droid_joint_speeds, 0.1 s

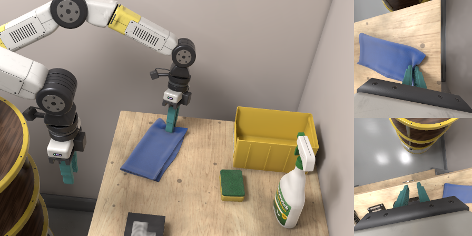R joints 0 9 0 109 -10 63 5, 509 -195 1083, 0 0 -100, 0 100 0, 26. L joints 11 54 11 62 -3 70 -21, 728 171 917, -9 -26 -96, 30 92 -27, 8. Camera 782 -890 1951, -2 73 -68, 99 9 5

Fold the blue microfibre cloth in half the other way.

[0.00, 0.00, 0.00, 0.00, 0.00, 0.00, 0.00, 0.76, -0.08, -0.15, -0.03, 0.15, -0.03, -0.06, 0.08, 0.95]
